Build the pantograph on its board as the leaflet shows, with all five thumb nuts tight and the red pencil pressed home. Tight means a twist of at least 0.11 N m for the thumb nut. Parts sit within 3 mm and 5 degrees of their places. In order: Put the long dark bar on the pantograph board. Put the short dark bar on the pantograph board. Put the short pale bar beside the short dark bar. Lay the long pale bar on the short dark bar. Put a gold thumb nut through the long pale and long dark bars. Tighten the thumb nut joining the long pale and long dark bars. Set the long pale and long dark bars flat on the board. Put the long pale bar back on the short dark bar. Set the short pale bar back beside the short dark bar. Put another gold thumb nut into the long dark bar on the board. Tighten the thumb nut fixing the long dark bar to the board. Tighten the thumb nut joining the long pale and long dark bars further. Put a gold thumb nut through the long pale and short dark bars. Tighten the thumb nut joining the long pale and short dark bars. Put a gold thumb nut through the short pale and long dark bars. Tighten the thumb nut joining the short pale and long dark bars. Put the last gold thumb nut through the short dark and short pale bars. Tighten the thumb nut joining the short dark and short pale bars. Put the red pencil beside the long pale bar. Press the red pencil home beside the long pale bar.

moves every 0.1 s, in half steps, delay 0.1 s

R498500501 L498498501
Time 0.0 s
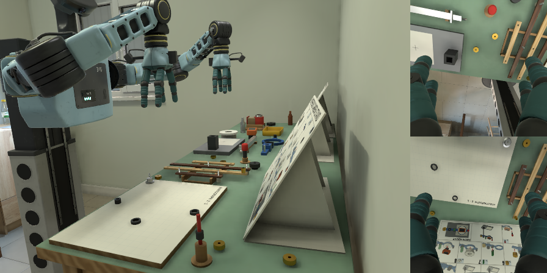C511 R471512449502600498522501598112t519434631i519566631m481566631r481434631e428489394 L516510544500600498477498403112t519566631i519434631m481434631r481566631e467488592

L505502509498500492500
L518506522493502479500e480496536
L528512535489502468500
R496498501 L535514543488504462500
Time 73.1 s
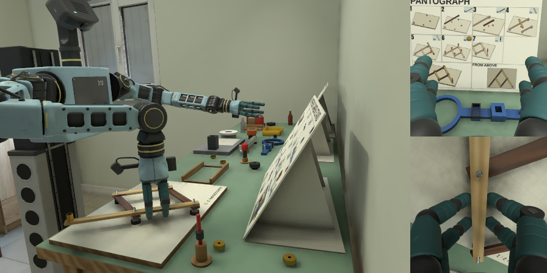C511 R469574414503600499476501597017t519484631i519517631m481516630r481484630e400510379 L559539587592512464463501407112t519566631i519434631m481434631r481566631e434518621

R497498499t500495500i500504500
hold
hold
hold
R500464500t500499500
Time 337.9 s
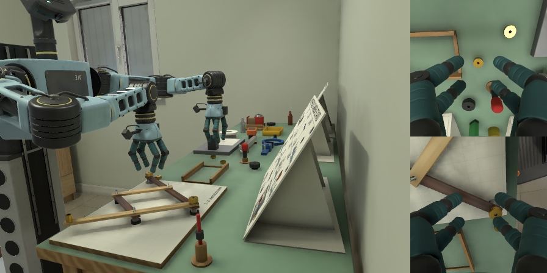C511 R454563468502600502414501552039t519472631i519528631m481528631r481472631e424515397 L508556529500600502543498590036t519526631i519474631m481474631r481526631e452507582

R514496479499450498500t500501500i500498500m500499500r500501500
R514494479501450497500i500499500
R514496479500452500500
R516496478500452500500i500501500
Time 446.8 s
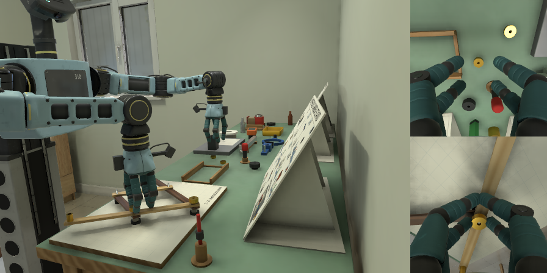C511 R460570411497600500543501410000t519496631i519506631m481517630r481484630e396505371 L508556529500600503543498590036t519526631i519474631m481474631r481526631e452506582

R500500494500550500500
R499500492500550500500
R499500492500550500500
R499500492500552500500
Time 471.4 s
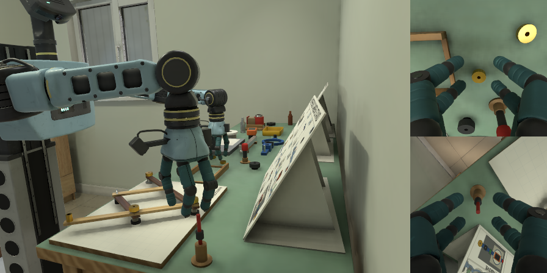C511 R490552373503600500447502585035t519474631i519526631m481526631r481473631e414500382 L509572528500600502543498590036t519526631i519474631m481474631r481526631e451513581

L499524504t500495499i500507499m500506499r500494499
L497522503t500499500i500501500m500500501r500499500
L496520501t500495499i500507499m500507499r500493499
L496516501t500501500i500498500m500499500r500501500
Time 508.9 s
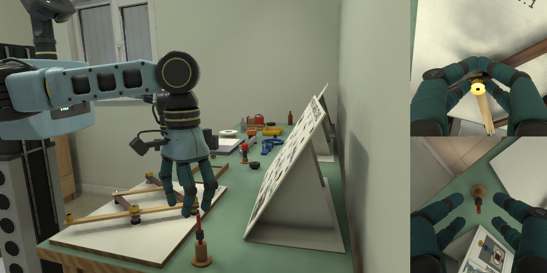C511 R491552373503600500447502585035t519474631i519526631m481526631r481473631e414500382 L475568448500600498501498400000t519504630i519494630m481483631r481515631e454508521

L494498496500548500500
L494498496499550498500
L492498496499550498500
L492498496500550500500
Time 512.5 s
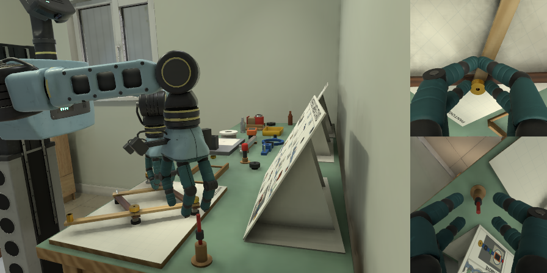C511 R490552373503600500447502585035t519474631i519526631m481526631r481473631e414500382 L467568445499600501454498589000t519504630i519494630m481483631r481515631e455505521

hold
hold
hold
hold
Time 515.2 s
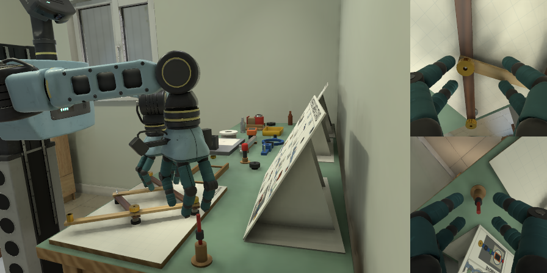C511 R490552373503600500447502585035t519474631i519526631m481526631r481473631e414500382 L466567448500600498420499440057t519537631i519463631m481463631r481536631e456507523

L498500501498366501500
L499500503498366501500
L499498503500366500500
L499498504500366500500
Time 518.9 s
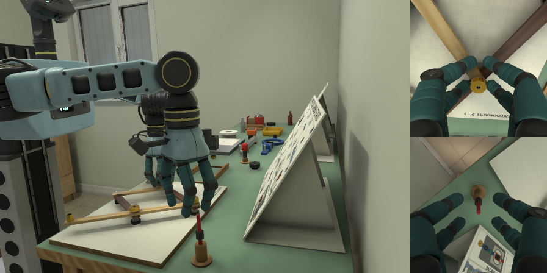C511 R490552373503600500447502585035t519474631i519526631m481526631r481473631e414500382 L467568447500600502531498595007t519513632i519490631m481481631r481518632e454518525

Lt500494499i500504499m500500501
Lt500498499m500503500r500496499
Lt500496497i500508496m500509497r500490497
Lt500492495i500514493m500515494r500484494
Lt500491495i500515492m500516493r500483493
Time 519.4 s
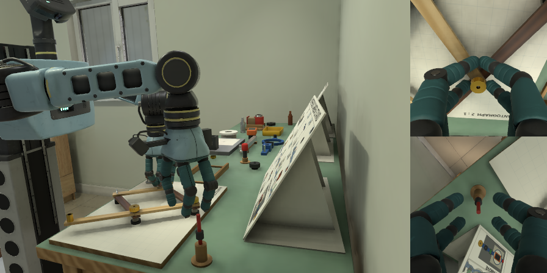C511 R490552373503600500447502585035t519474631i519526631m481526631r481473631e414500382 L467568447500600502531498595000t519507631i519494631m481482631r481517631e454518525

hold
Lm500515494
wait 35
L499498504500516500500
L500498506500532500500
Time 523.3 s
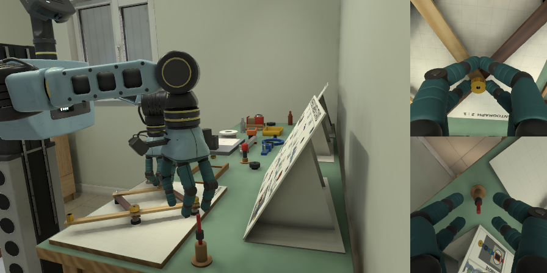C511 R490552373503600500447502585035t519474631i519526631m481526631r481473631e414500382 L467568447500600502531498595000t519506630i519495630m481483631r481516631e454518525

L502498508500546500500
L503498510500550500500
L503498510500550500500
L502498508500550500500
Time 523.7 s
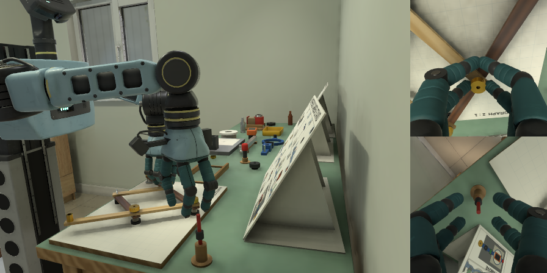C511 R490552373503600500447502585035t519474631i519526631m481526631r481473631e414500382 L467568448500600502554498584000t519506630i519495630m481483631r481516631e454517525

L502498508500550500500
L502498508499550498500
L504498507499550498500
L504498507500550500500
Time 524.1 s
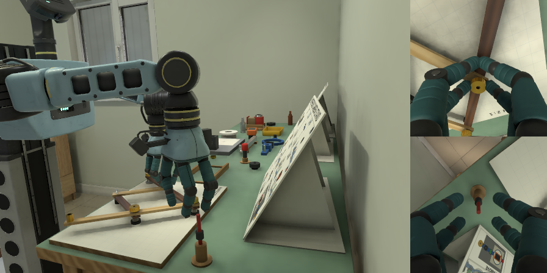C511 R490552373503600500447502585035t519474631i519526631m481526631r481473631e414500382 L467568449501600502576498565000t519506630i519495630m481483631r481516631e455516526

L504498507500550500500
L506498504500550500500
L506498504500550500500
L508498504500550500500
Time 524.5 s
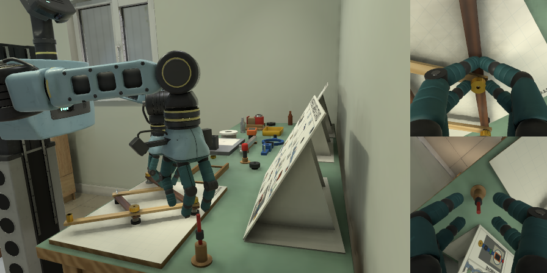C511 R490552373503600500447502585035t519474631i519526631m481526631r481473631e414500382 L468568450502600501592498540000t519506630i519495630m481483631r481516631e455515527

L505498503498550501500
L505498503498550501500
L505498503500550500500
L505498503500550500500
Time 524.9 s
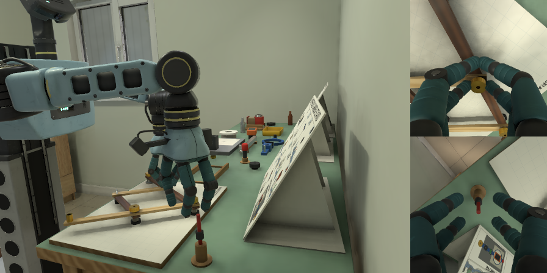C511 R490552373503600500447502585035t519474631i519526631m481526631r481473631e414500382 L469568450501600500599499511000t519506630i519495630m481483631r481516631e456514527

L505498503500550500500
L505500503500550500500
L505500503499550498500
L504500501499550498500
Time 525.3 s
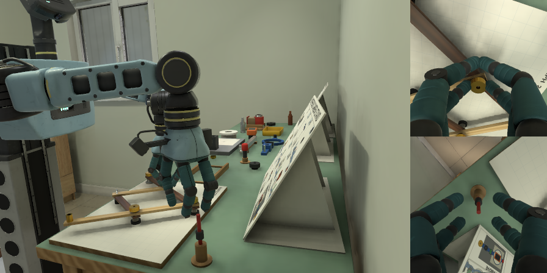C511 R490552373503600500447502585035t519474631i519526631m481526631r481473631e414500382 L470568451501600500598499482000t519506630i519495630m481483631r481516631e456513527

L504498501500550500500
L504498499500550500500
L506498498500550500500
L506498498498550501500
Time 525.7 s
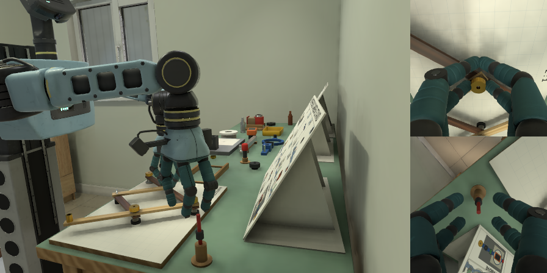C511 R490552373503600500447502585035t519474631i519526631m481526631r481473631e414500382 L471568451502600500589498454000t519506630i519495630m481483630r481516631e456512526

L506498498498550501500
L504498499500550500500
L503498497500550500500
L503498497499550498500
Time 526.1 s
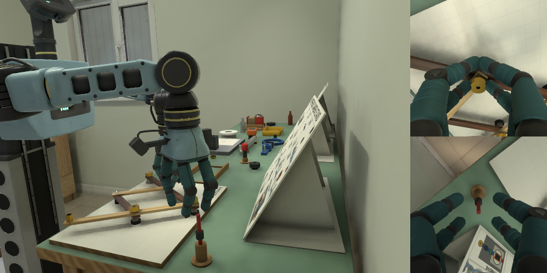C511 R490552373503600500447502585035t519474631i519526631m481526631r481473631e414500382 L472568450501600499572499430000t519506630i519495630m481483630r481516631e456511525

L503498497499550498500
L503498497499550498500
L503498495500550500500
L503498495500550500500
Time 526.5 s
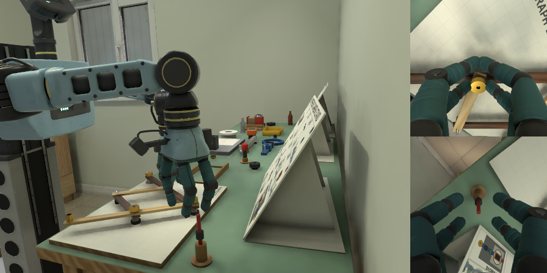C511 R490552373503600500447502585035t519474631i519526631m481526631r481473631e414500382 L473568450501600499548498412000t519506630i519495630m481483630r481516631e455510524

L502498493498550501500
L501498496498550501500
L498498494500550500500
L498498494500546500500
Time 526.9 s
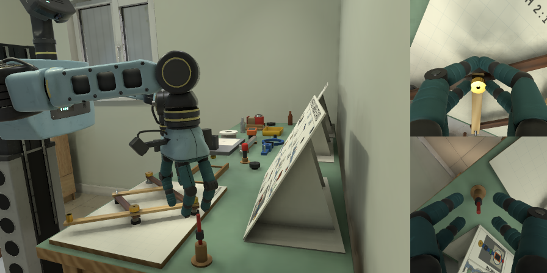C511 R490552373503600500447502585035t519474631i519526631m481526631r481473631e414500382 L474568449500600498521498402000t519506630i519495630m481483630r481516631e455509522

L499498496500534500500
hold
hold
hold
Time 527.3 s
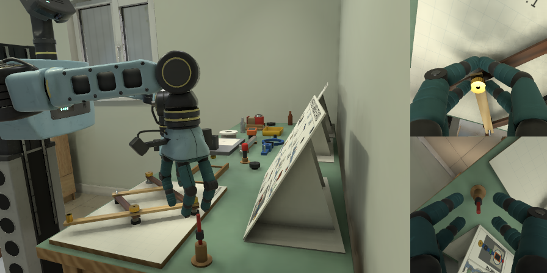C511 R490552373503600500447502585035t519474631i519526631m481526631r481473631e414500382 L474568448500600498502498400000t519506630i519495630m481483630r481516631e454509521

hold
hold
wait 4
L498498501500516500500
L497498497500532500500
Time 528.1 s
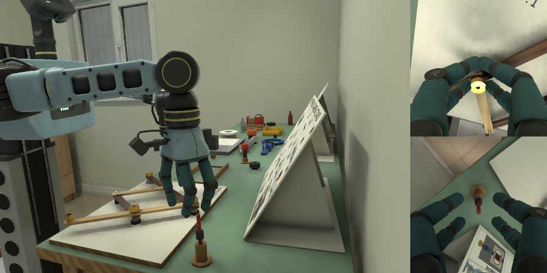C511 R490552373503600500447502585035t519474631i519526631m481526631r481473631e414500382 L474568448500600498502498400000t519506630i519495630m481483630r481516631e454509521

L496498495500546500500
L496498495500550500500
L496498495500550500500
L496498495498550501500
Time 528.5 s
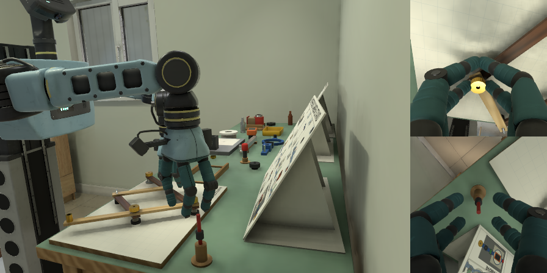C511 R490552373503600500447502585035t519474631i519526631m481526631r481473631e414500382 L474568447500600499477499403000t519506630i519495630m481483630r481516631e454508519

L496498495497550499500
L496498495497550499500
L494498496500550500500
L492498496500550500500
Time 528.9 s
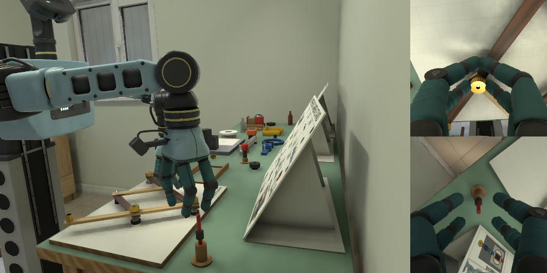C511 R490552373503600500447502585035t519474631i519526631m481526631r481473631e414500382 L474568446499600498450498414000t519506630i519495630m481483630r481516631e453508518

L493498498500550500500
L491498499500550500500
L491498499500550500500
L491498499500550500500
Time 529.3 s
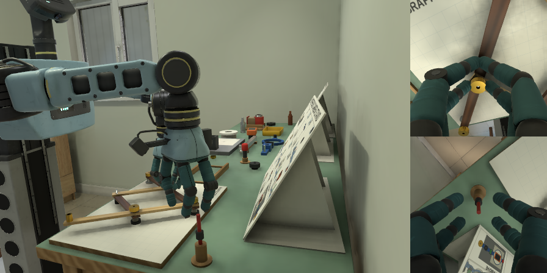C511 R490552373503600500447502585035t519474631i519526631m481526631r481473631e414500382 L474568445499600499427498432000t519506630i519495630m481483631r481516631e453507517

L493496498500550500500
L491496499500550500500
L491496499500550500500
L491498499500550500500
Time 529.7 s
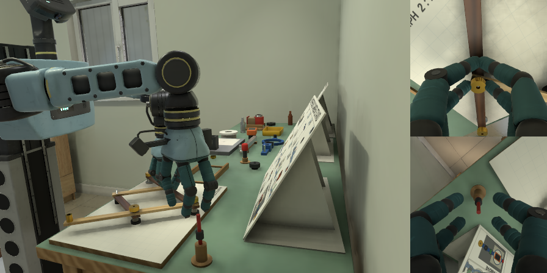C511 R490552373503600500447502585035t519474631i519526631m481526631r481473631e414500382 L473568444498600499410498456000t519506630i519495630m481483631r481516631e453507517

L491498499500550500500
L492498501500550500500
L490498501500550500500
L490498501500550500500
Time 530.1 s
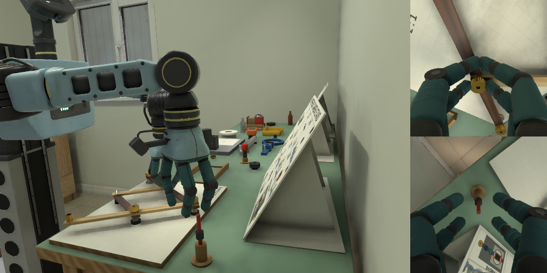C511 R490552373503600500447502585035t519474631i519526631m481526631r481473631e414500382 L472568443498600500401498484000t519506630i519495630m481483631r481516631e453507516

L490498503500550500500
L490498503500550500500
L491498505500550500500
L491498505500550500500
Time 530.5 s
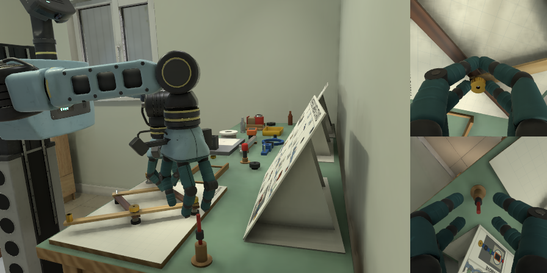C511 R490552373503600500447502585035t519474631i519526631m481526631r481473631e414500382 L471568443498600500401498513000t519506630i519495630m481483631r481516631e453506517

L491498505500550500500
L489498506500550500500
L489498506500550500500
L489498506500550500500
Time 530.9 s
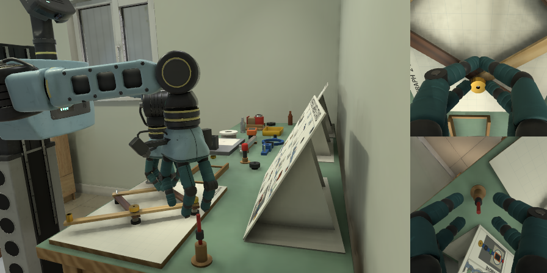C511 R490552373503600500447502585035t519474631i519526631m481526631r481473631e414500382 L470568443498600501409498542000t519506630i519495630m481483631r481516631e453506518

L492498507500550500500
L492498507500550500500
L494498508500550500500
L494498508500550500500
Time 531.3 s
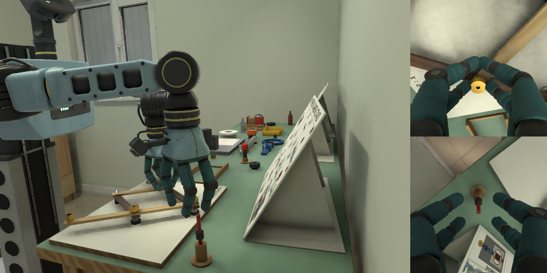C511 R490552373503600500447502585035t519474631i519526631m481526631r481473631e414500382 L469568443499600501425498566000t519506630i519495630m481483631r481516631e454506519

L494498508500550500500
L492498509500550500500
L492498509500550500500e502508506
L494498508500548500500
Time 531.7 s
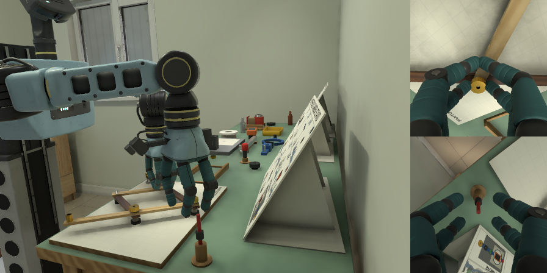C511 R490552373503600500447502585035t519474631i519526631m481526631r481473631e414500382 L468568444499600501448498585000t519506630i519495630m481483631r481516631e454505520

L496498508500534500500
L497498505
hold
hold
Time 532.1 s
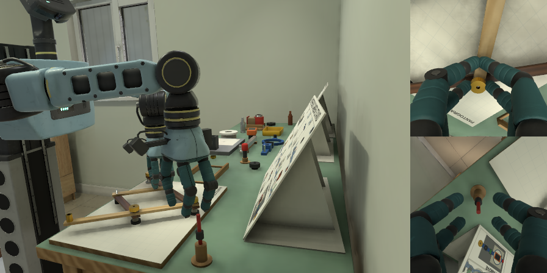C511 R490552373503600500447502585035t519474631i519526631m481526631r481473631e414500382 L467568445499600502464498593000t519506630i519495630m481483631r481516631e455506521

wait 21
Li500513493
Lt500499498i500504496m500509496r500491496
Lt500511501i500490500m500499500r500502499
Lt500518501i500481501m500492500r500508500
Li500481502m500492501r500509501
